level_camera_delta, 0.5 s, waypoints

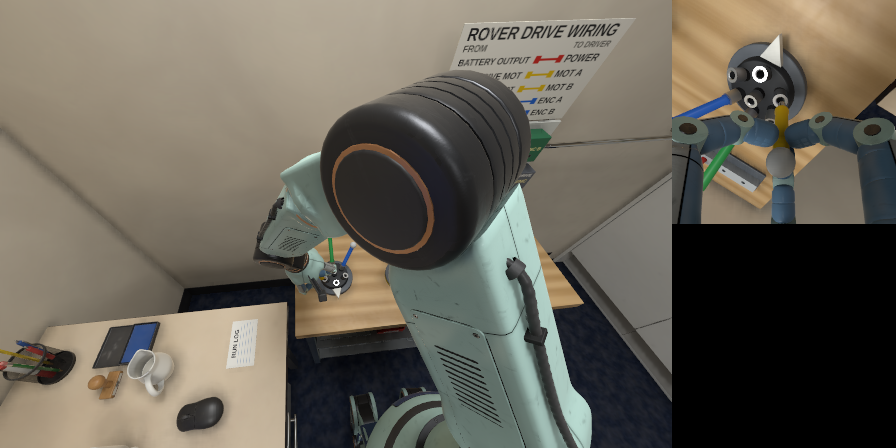R -51 622 314, 24 94 23, -97 25 -1, 7, tips 0 -13 131, 9 5 131, -10 5 132. Base. Camera 726, 0 78 62, 100 0 0

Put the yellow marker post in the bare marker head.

R504510505501500500493t500504497i494496495m506495496 B500500500
